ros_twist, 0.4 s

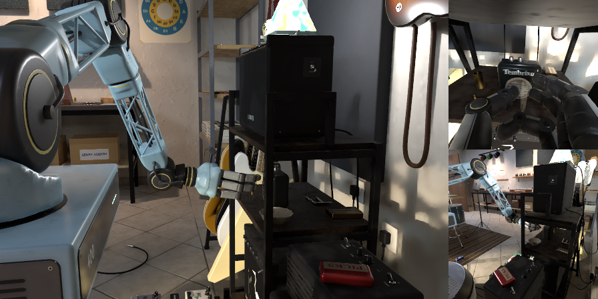R 520 685 75, 98 4 -19, 4 -100 0, 17, tips 0 -20 175, 30 26 178, 0 21 175, -30 -25 119. Camera 251 -439 382, 16 97 -17, 99 -17 -1

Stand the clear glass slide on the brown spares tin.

twist: {linear: {x: 0.040, y: -0.153, z: 0.032}, angular: {x: 0.01, y: -0.09, z: -0.06}}
gripper: {position: 0.002}
thumb: {thumb_x: 0.000, thumb_y: 0.000, thumb_z: 0.000}
index: {index_x: 0.000, index_y: 0.000, index_z: 0.000}
middle: {middle_x: 0.000, middle_y: 0.000, middle_z: 0.000}
ring: {ring_x: 0.000, ring_y: 0.000, ring_z: 0.000}
